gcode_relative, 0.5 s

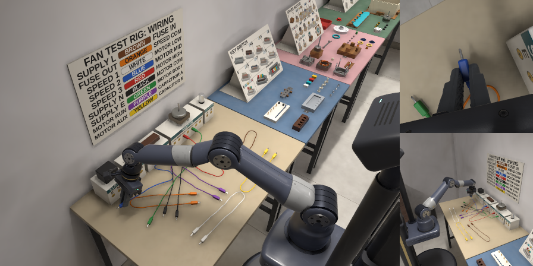R 669 325 865, 6 37 -93, 98 -18 0, 11. Base. Camera -7 726 1906, 45 -58 -68, -79 -61 0

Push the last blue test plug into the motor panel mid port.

G91 G1 X-1.4 Y-21.3 Z3.3 A0.3 B-0.3 C-3.7 S0.0
